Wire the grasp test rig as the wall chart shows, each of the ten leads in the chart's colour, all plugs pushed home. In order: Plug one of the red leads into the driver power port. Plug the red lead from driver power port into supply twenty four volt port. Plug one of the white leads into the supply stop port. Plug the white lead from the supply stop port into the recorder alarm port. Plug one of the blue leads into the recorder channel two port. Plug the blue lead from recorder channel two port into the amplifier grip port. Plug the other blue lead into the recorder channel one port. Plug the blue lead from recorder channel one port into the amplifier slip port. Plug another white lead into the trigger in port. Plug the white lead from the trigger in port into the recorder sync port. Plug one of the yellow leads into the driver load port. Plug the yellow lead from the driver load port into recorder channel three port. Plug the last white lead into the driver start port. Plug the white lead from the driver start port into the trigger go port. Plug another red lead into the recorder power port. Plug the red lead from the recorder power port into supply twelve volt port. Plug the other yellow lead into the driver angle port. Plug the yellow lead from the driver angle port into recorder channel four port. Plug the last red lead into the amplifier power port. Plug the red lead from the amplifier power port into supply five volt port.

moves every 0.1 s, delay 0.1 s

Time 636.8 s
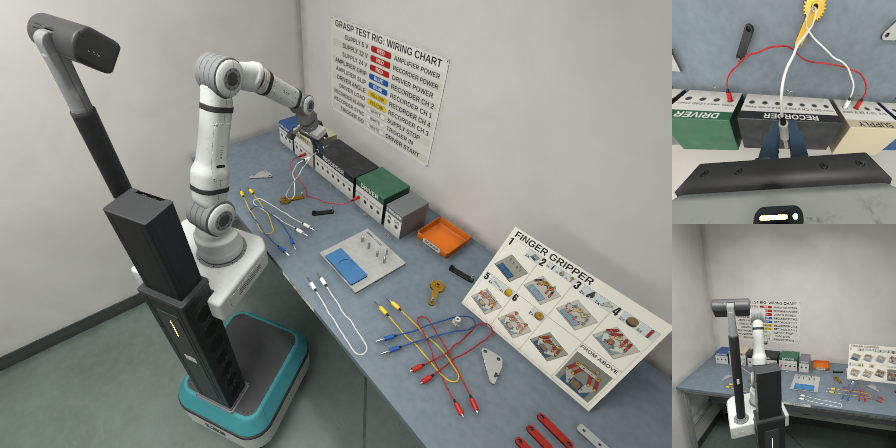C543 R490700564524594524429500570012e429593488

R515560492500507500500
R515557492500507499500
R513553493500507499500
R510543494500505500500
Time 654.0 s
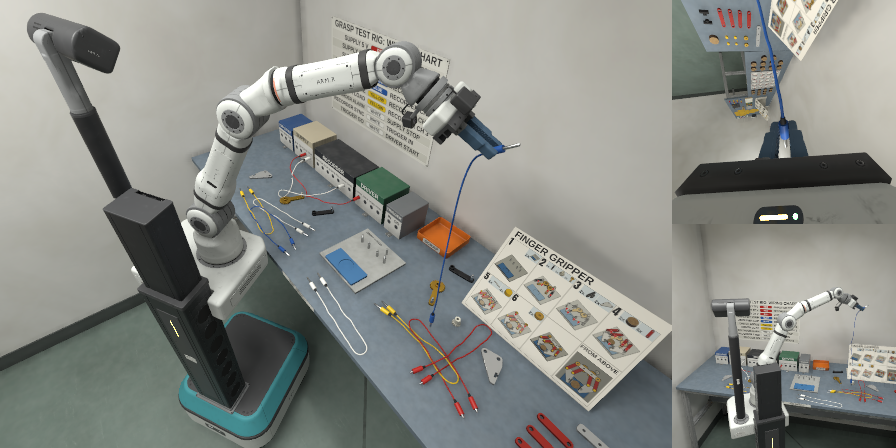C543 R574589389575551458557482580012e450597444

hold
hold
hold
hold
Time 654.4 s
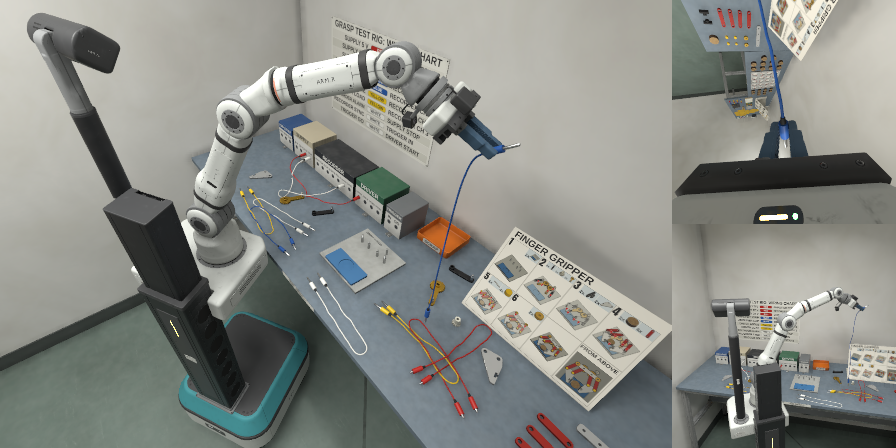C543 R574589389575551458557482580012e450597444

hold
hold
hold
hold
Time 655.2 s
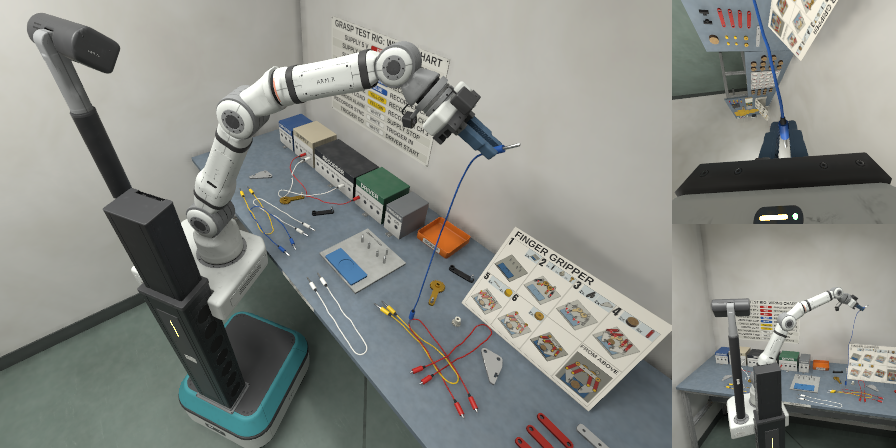C543 R574589389575551458557482580012e450597444

hold
hold
hold
hold
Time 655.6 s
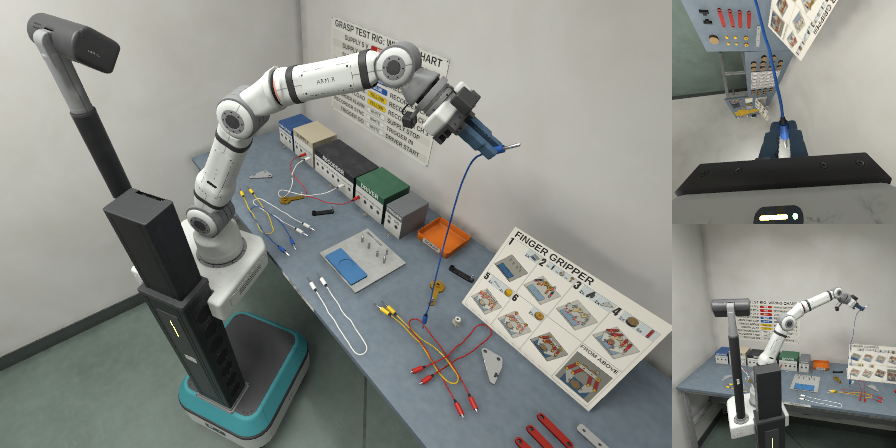C543 R574589389575551458557482580012e450597444

hold
hold
hold
hold
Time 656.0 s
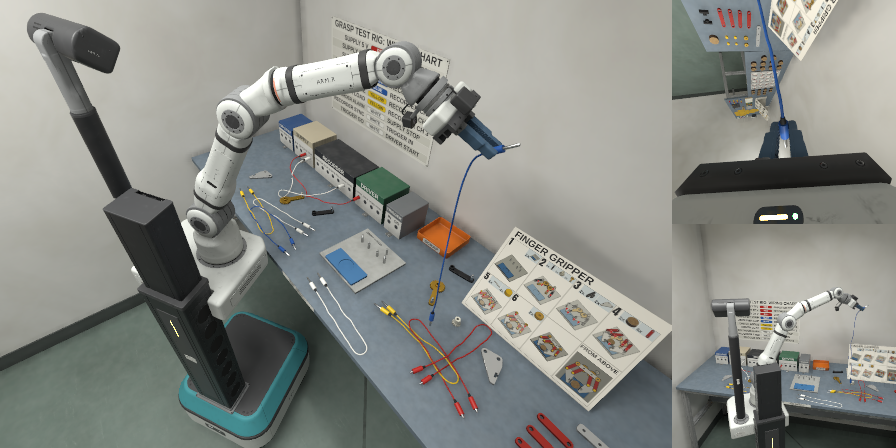C543 R574589389575551458557482580012e450597444

hold
hold
hold
hold
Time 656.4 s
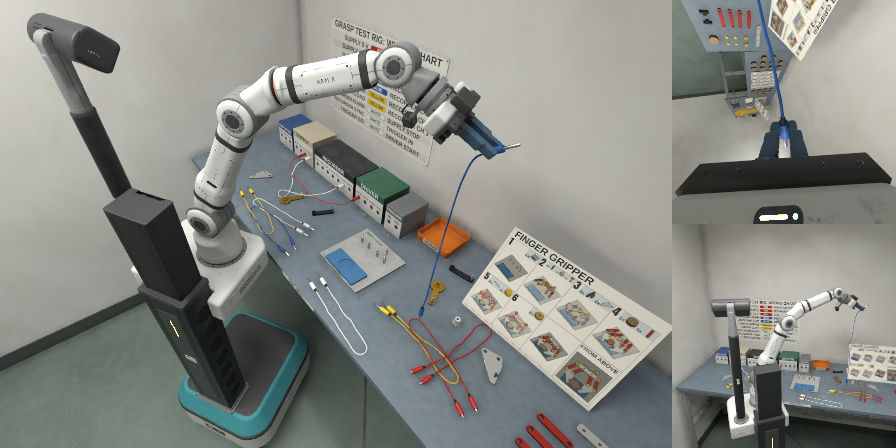C543 R574589389575551458557482580012e450597444

hold
hold
hold
hold
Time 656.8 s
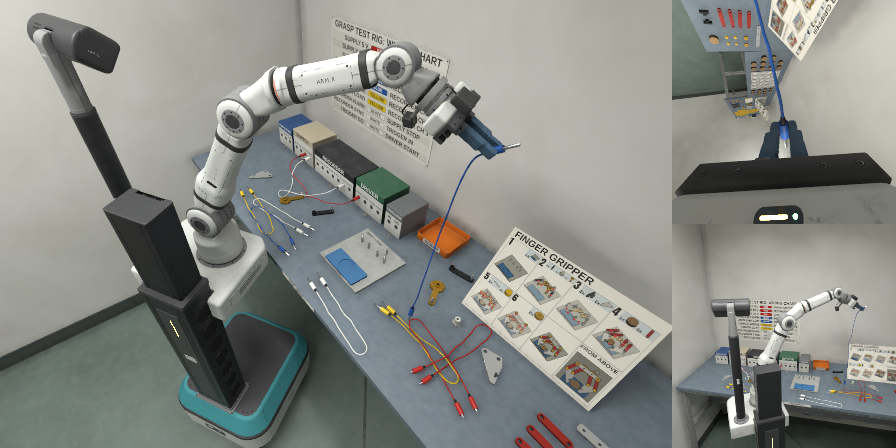C543 R574589389575551458557482580012e450597444

hold
hold
hold
hold
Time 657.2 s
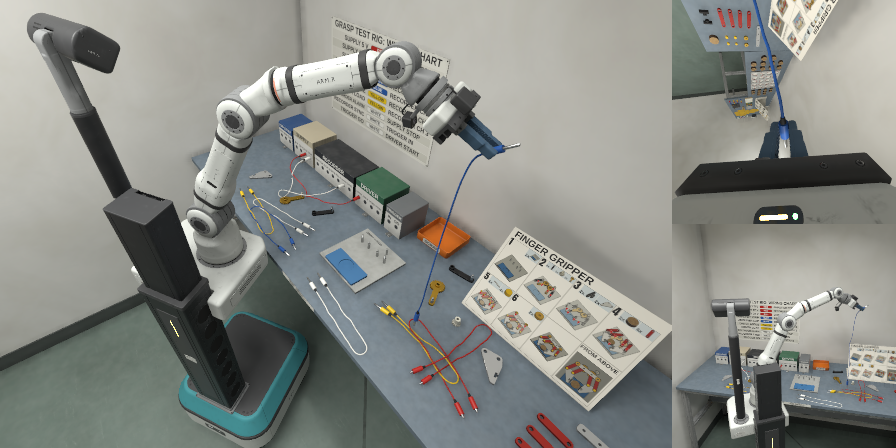C543 R574589389575551458557482580012e450597444

hold
hold
hold
hold
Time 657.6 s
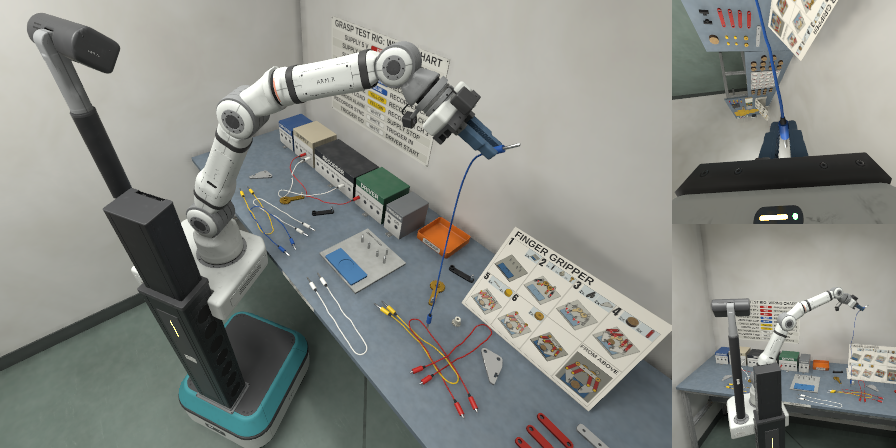C543 R574589389575551458557482580012e450597444

hold
hold
hold
hold
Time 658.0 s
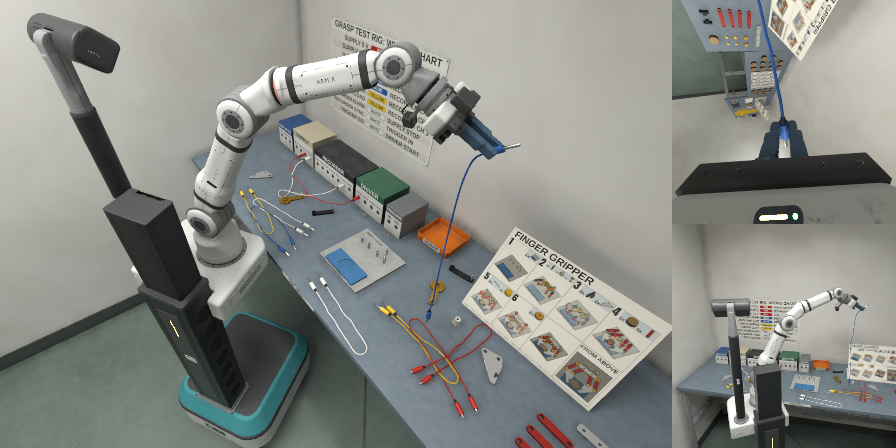C543 R574589389575551458557482580012e450597444

hold
hold
hold
hold
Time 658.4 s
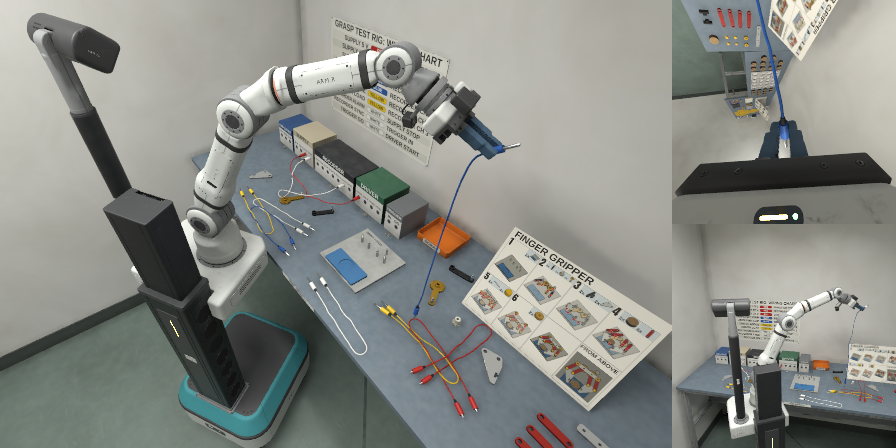C543 R574589389575551458557482580012e450597444

hold
hold
hold
hold
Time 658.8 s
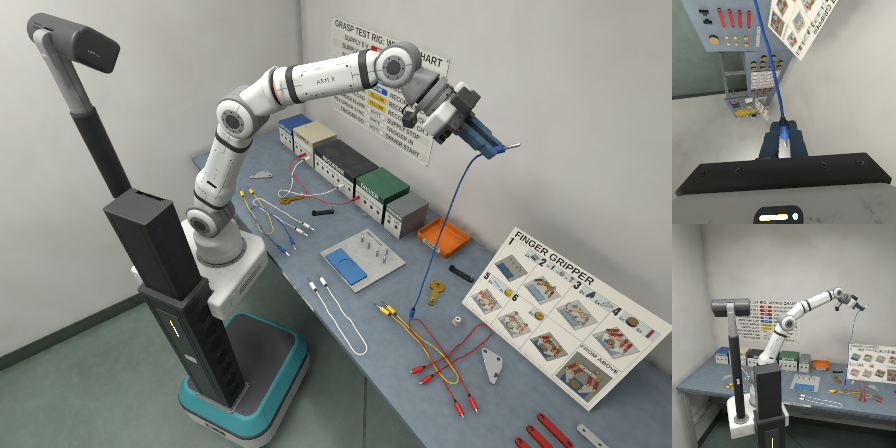C543 R574589389575551458557482580012e450597444

hold
hold
hold
hold
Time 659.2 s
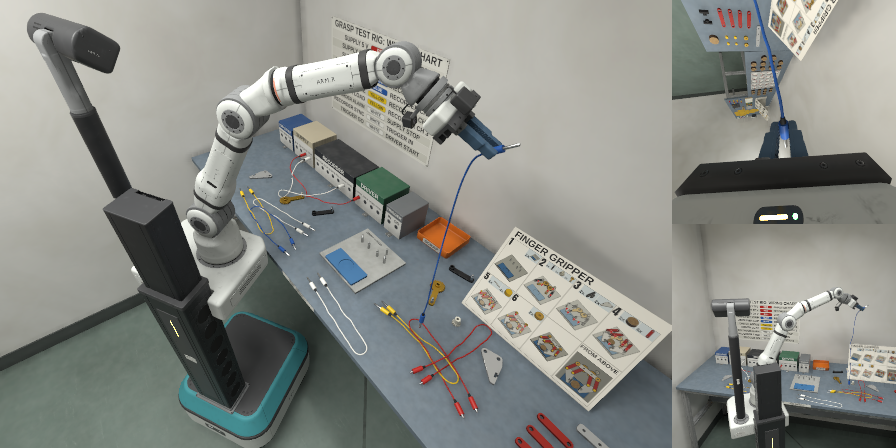C543 R574589389575551458557482580012e450597444

hold
hold
hold
hold
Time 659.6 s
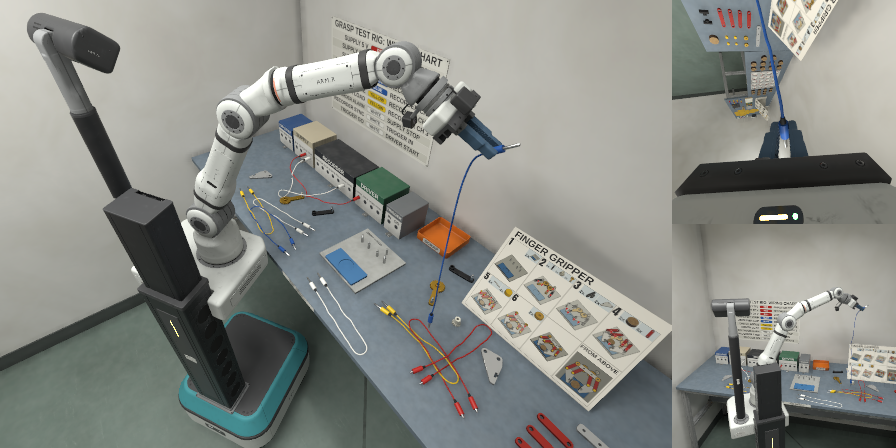C543 R574589389575551458557482580012e450597444

hold
hold
hold
hold
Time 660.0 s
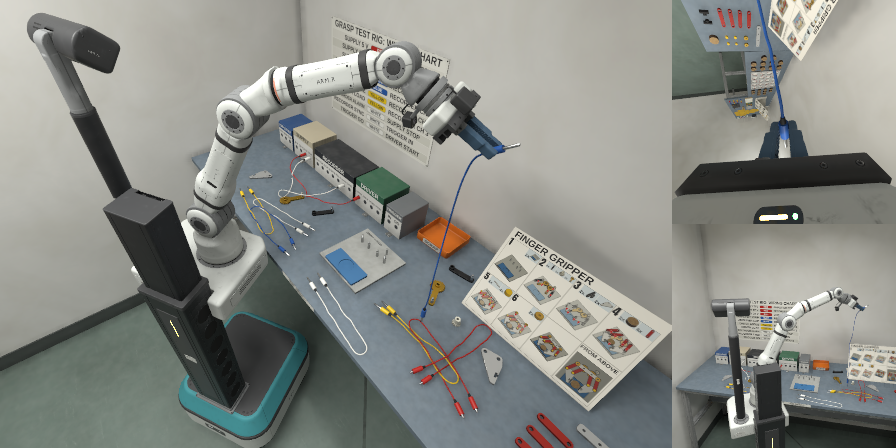C543 R574589389575551458557482580012e450597444

hold
hold
hold
hold
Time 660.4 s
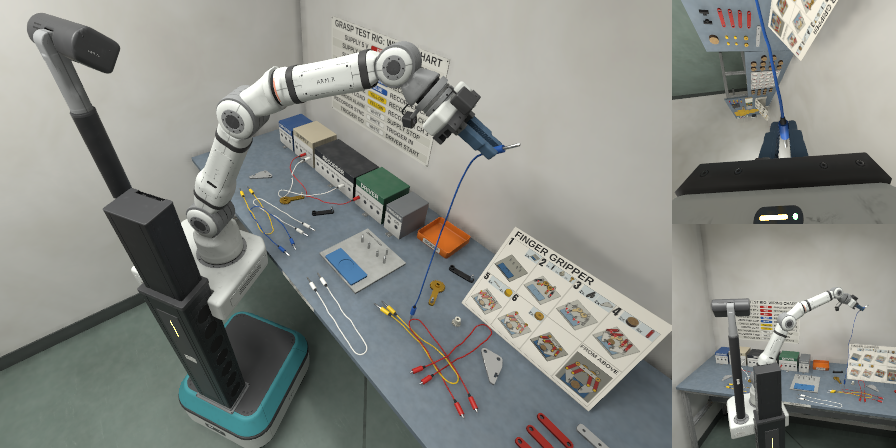C543 R574589389575551458557482580012e450597444

hold
hold
hold
hold
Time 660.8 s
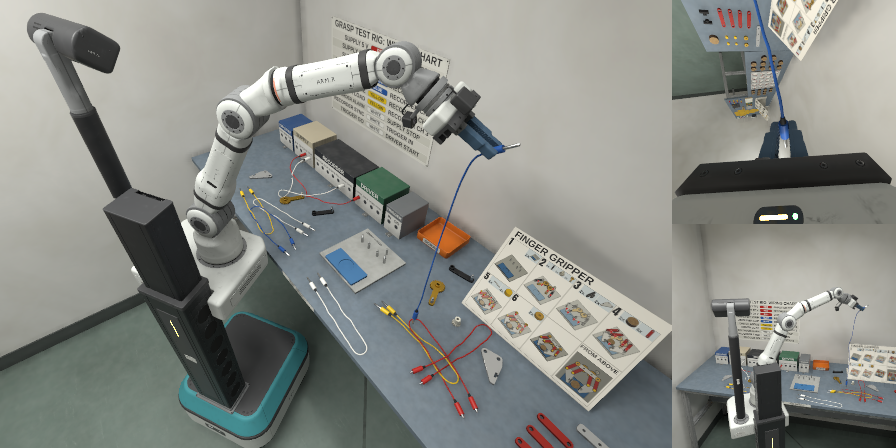C543 R574589389575551458557482580012e450597444

hold
R493500511499499500500
R486500522499498501500
R481498528499497502500
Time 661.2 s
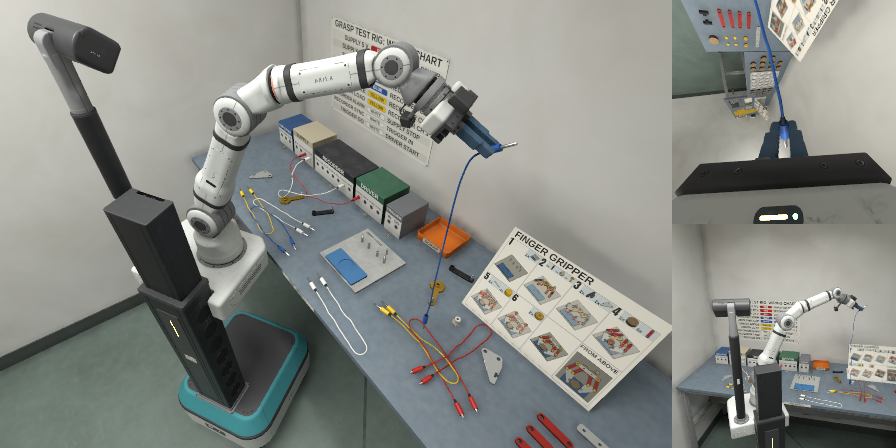C543 R573590392576550458556483581012e448596445

R482498527499497503500
R484499525499497504500
R483498527499497503500
R480496531499497503500
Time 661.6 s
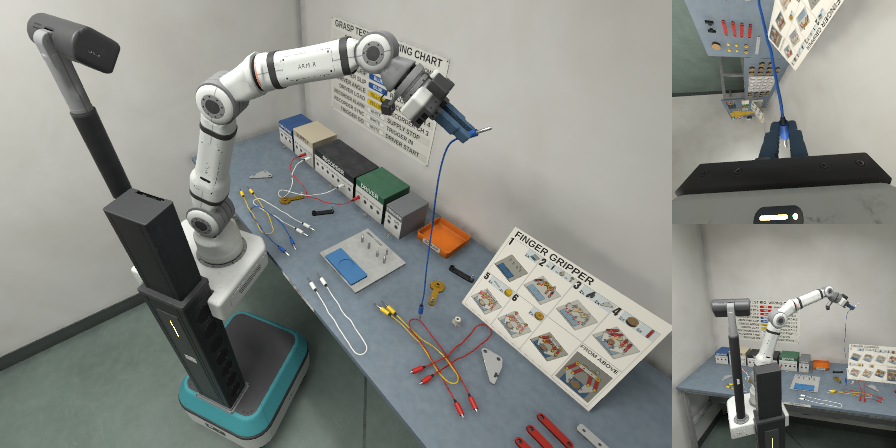C543 R565589404575553461553487584012e438592450

R476493536499496504500
R472489543498495505500
R468486549497494506500
R465486553498494506500
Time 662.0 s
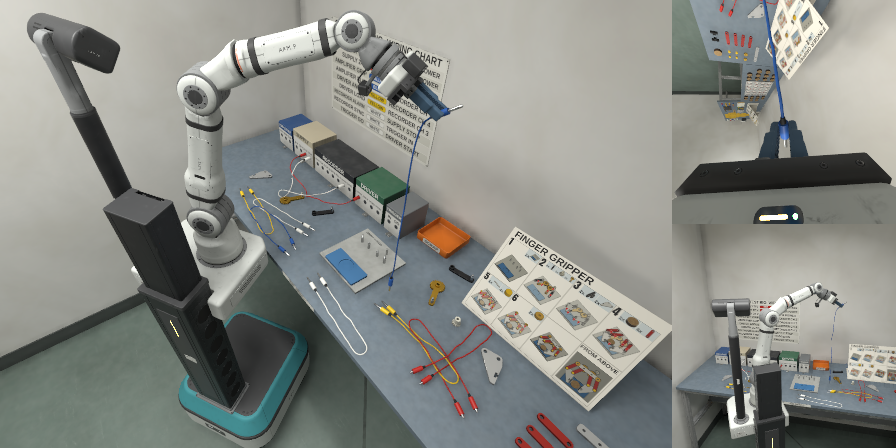C543 R554585421575556464548492587012e427588456

R465489554498493506500
R465493554498493506500
R465497554498493506500
R465499555499493506500
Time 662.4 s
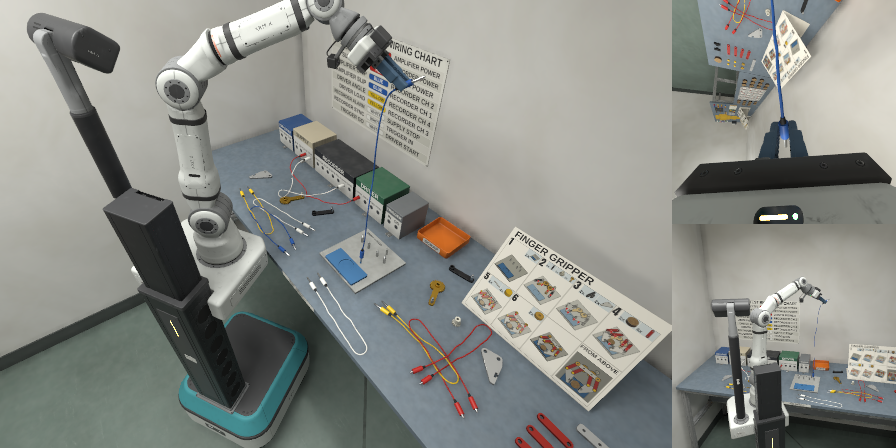C543 R541581442573560468541498591012e414587459

R465500555499493506500
R465500555499493506500
R465501556499493506500
R465501556498493506500
